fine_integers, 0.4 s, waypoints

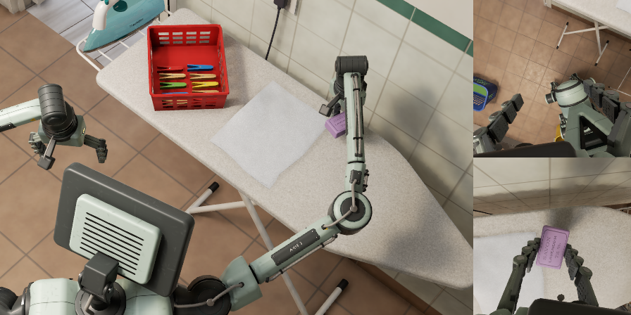R 558 -605 954, 7 -13 -99, -90 -45 0, 49. L 403 58 1091, 17 -3 -99, -17 -98 0, 116. Camera -446 -124 2397, 53 -11 -84, -10 -99 7
55843,-60512,95433,26009,-16111,1924,4903,40341,5812,109083,31062,-2711,2624,11600

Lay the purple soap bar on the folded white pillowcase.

57656,-46198,95153,27989,-12752,2043,4159,40323,5819,109085,31059,-2710,2633,11600
